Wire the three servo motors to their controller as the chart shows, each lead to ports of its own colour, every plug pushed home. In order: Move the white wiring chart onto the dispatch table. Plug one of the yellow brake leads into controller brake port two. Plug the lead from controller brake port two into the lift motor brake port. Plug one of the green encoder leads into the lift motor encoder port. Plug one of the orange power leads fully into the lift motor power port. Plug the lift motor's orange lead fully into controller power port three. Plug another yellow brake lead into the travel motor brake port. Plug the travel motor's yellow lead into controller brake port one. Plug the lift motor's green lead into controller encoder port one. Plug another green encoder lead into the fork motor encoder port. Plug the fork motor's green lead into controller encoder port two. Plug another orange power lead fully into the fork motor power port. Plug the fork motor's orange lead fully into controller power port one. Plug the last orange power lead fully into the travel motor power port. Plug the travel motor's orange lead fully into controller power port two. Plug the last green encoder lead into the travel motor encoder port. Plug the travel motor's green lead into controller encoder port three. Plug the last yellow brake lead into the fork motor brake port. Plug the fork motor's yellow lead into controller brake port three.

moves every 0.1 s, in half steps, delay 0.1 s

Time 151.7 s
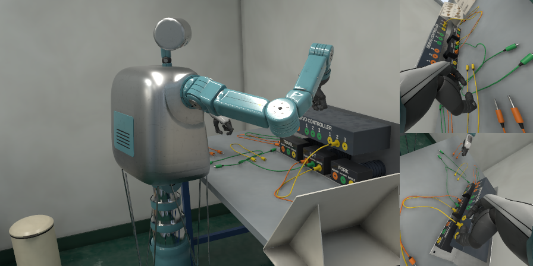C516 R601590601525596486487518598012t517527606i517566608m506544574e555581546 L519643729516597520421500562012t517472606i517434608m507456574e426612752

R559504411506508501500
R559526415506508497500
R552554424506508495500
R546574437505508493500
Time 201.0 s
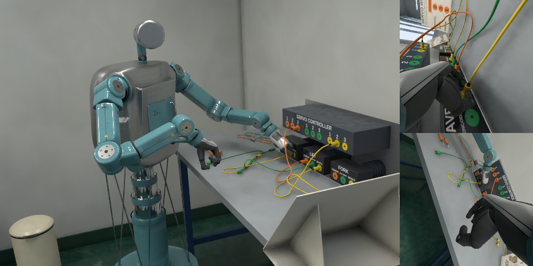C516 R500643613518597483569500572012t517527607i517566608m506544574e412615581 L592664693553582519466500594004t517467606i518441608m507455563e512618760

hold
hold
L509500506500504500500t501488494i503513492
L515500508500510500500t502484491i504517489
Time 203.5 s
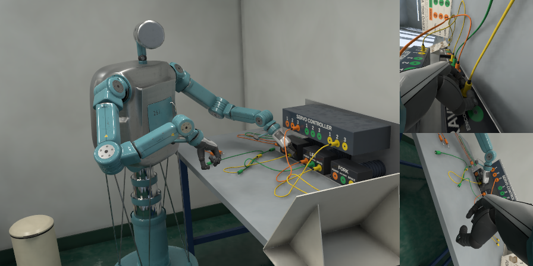C516 R500643613518597483569500572012t517527607i517566608m506544574e412615581 L595663694555582514476500597010t521471607i518437608m507455564e514615762

L441472481m500500506
L433474479t498499500m500500506
L439454479
L449428481
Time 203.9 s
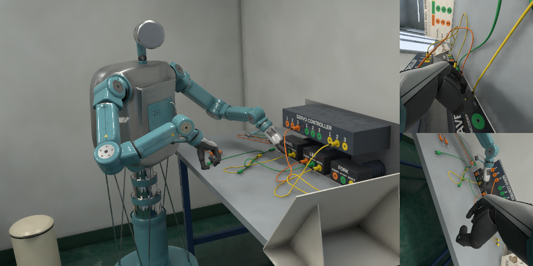C516 R500643613518597483569500572012t517527607i517566608m506544574e412615581 L583658690555582514476500597013t518473606i517434608m507456571e511618765

L466406487
L479392493
L491384496
L495384497
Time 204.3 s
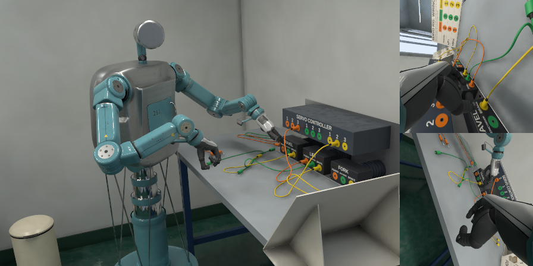C516 R500643613518597483569500572012t517527607i517566608m506544574e412615581 L575639688556582514476500597012t517472607i517434608m507456573e513615767

L499386498m499500501
L498392500
L498410500
L500434500
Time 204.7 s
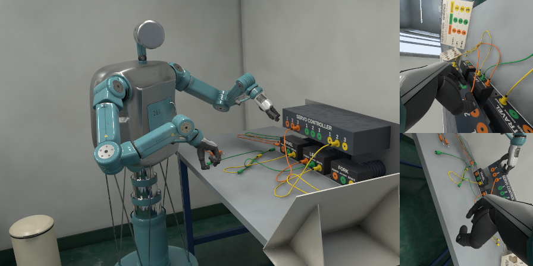C516 R500643613518597483569500572012t517527607i517566608m506544574e412615581 L574615687556582514476500597012t517472607i517434608m506456574e521606764

L502466499
hold
L500500500
hold
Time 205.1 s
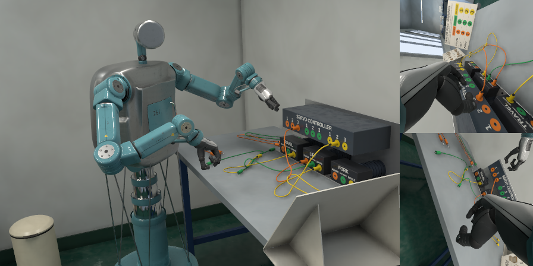C516 R500643613518597483569500572012t517527607i517566608m506544574e412615581 L574607687555582514476500597012t517472607i517434608m506456574e524602762

B500499501
B503495506
B507489514
B512480525
B517472536
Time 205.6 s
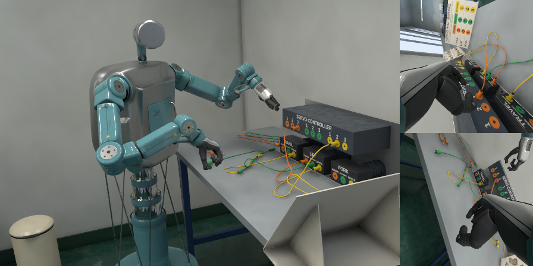C516 R503643612518597483567500574012t517527607i517566608m506544574e414615578 L575607688555582515473500596012t517472607i517434608m506456574e522602761

B521465545
B525459553
B529453560
B533449566
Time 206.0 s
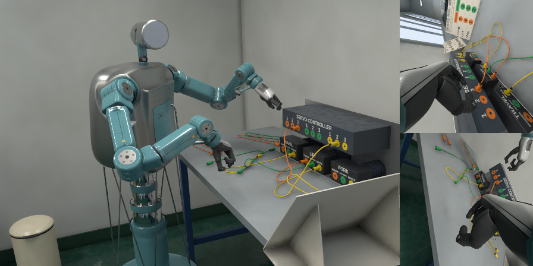C516 R517643606520597486556500583012t517527607i517566608m506544574e432615562 L577607692552582523459500591012t517472607i517434608m506456574e515602757

B535446570
B537444573
B538443575
B538443575
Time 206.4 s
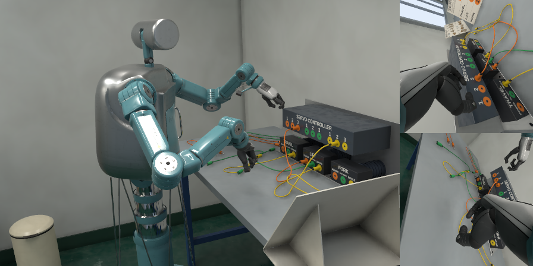C516 R539643601523597491537500593012t517527607i517566608m506544574e465615540 L579607698546582534441500580012t517472607i517434608m506456574e505602749

B536445574
B535447571
B532450566
B529454559
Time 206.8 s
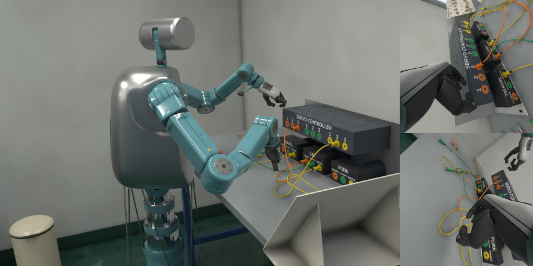C516 R562643602524597496515500599012t517527607i517566608m506544574e504615526 L580607705537582543424500565012t517472607i517434608m506456574e496602738

B525459552
B521466545
B517473536
B512480525
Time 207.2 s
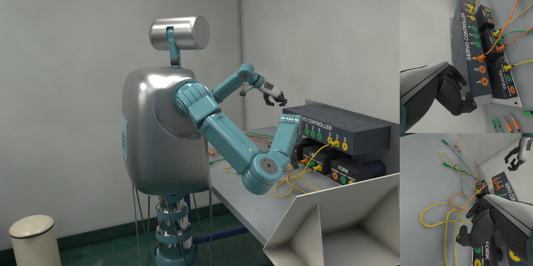C516 R578643605525597500500500600012t517527607i517566608m506544574e534615521 L580607710530582548415500553012t517472607i517434608m506456574e492602729

B507488515
hold
hold
hold
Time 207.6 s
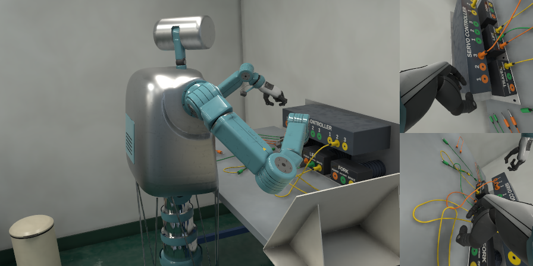C516 R582643607525597501496500600012t517527607i517566608m506544574e544615520 L580607711528582550413500550012t517472607i517434608m506456574e491602726

hold
hold
hold
hold
L472502507498504501500
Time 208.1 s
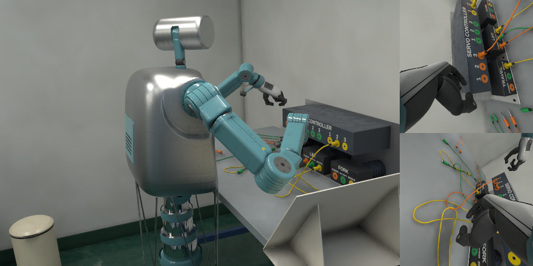C516 R581643607525597501496500600012t517527607i517566608m506544574e544615521 L580607711528582549413500550012t517472607i517434608m506456574e491602727

L444508514497508502500
L426530520495512503500
L426554520493512504500
L442578515493510504500
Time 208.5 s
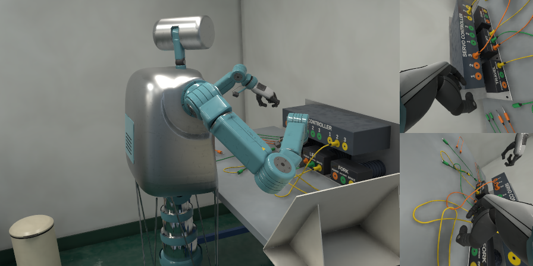C516 R581643607525597501496500600012t517527607i517566608m506544574e544615520 L570609714530583546416500554012t517472607i517434608m506456574e480603731

L459592510496508505500
L475602505498506504500
L486604504498506501500
L491606501498504501500
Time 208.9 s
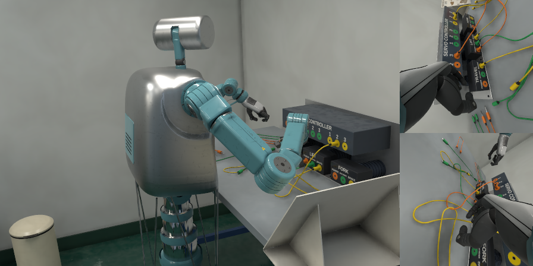C516 R581643607525597501496500600012t517527607i517566608m506544574e544615520 L561628716530586542419500559012t517472607i517434608m506456574e463607733

L493606500498504501500
L496598498
L500586500498502501500
L500570500
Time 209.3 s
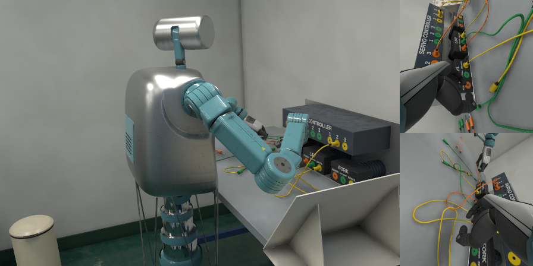C516 R582643607525597501496500600012t517527607i517566608m506544574e544615520 L559650716531586540421500562012t517472607i517434608m506456574e457613729

L500554500
L499530498
hold
hold
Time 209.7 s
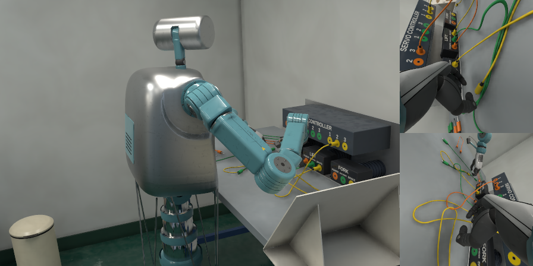C516 R582643607525597501496500600012t517527607i517566608m506544574e544615520 L559661716531587539422500562012t517472607i517434608m506456574e457616726

hold
hold
hold
L499500503
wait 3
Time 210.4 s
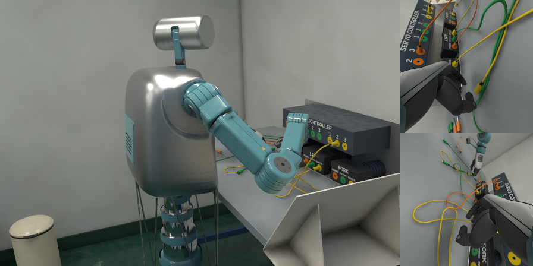C516 R582643607525597501496500600012t517527607i517566608m506544574e544615520 L559661716531587539422500562012t517472607i517434608m506456574e456616726

L502516496502502499500
L504530495502504499500
L502536496501504502500
L501530497
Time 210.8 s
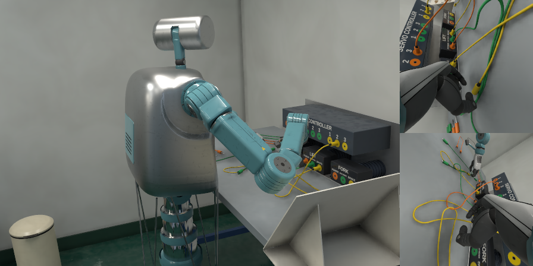C516 R582643607525597501496500600012t517527607i517566608m506544574e544615520 L560664716532586539422500563012t517472607i517434608m506456574e457617725

L498524501
L495520503
L495512503
L497510502500500500500
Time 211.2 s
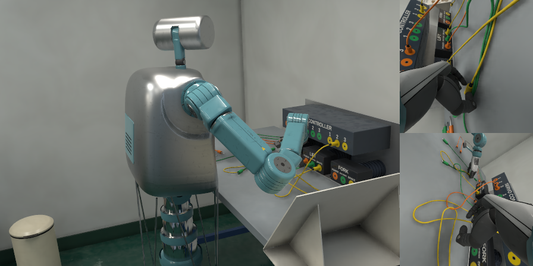C516 R581643607525597501496500600012t517527607i517566608m506544574e544615520 L560669716532586539423500564012t517471606i517434608m506456574e457618724

hold
Lt502497502i501505500
hold
Li501505500
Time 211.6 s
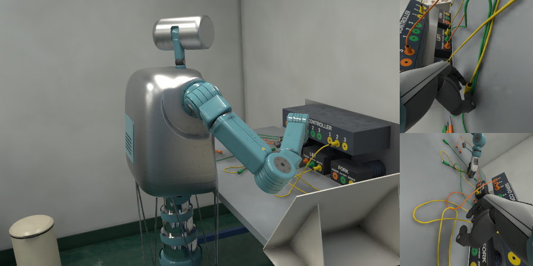C516 R581643607525597501496500600012t517527607i517566608m506544574e544615520 L559670716532586539423500564010t516470605i517435608m506456574e457618724

Lt501503501i500505500
Li500505500
Li500505500
Lt502501501i500501499
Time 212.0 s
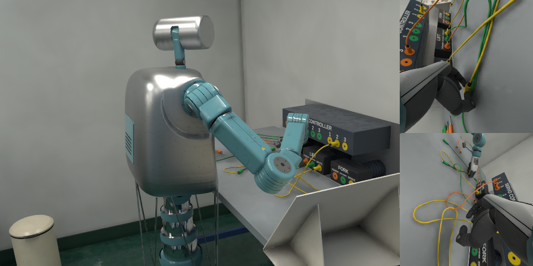C516 R581643607525597501496500600012t517527607i517566608m506544574e544615520 L559670716532586539423500564006t516470605i518441608m506456574e457618724

Lt502497501i501503498m500500498
Li501503498m500500497
Lm500500497
Lt502498500i501505498m500500497
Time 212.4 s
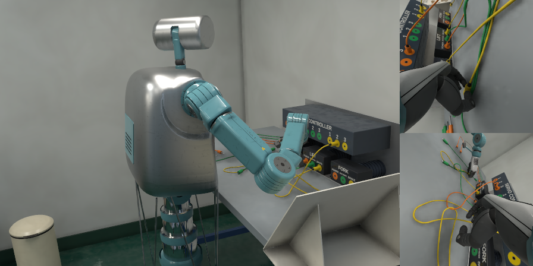C516 R581643607525597501496500600012t517527607i517566608m506544574e544615521 L559670716532586539423500564005t516468605i519442608m506456572e457618724

Lm500500497
Lm501500497
Lt501498500m501500497
hold
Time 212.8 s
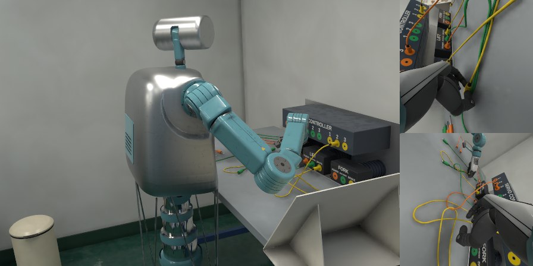C516 R581643607525597501496500600012t517527607i517566608m506544574e544615521 L559669716532586539423500564004t516467605i519441609m506456569e456618724

Li500506497m500500497
hold
L502508499
L503506501498500501500
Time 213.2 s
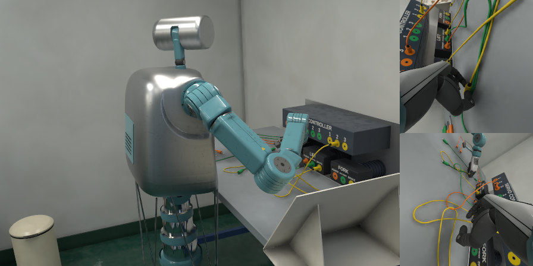C516 R581643607525597501496500600012t517527607i517566608m506544574e544615520 L559669716532586539423500564004t516467606i518441609m507456565e456618724

L503498501
L501484502
L501480502
hold
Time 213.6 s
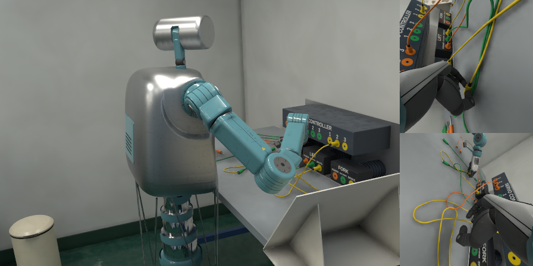C516 R582643607525597501496500600012t517527607i517566608m506544574e544615520 L559668716531587539423500564004t517467607i518441609m507456565e457617725

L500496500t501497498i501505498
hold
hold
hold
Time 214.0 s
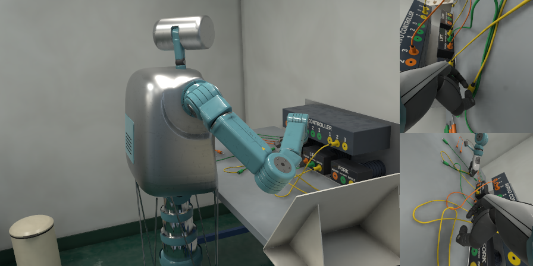C516 R582643607525597501496500600012t517527607i517566608m506544574e544615520 L559666716532587538423500564002t518466606i519444608m507456565e457617725

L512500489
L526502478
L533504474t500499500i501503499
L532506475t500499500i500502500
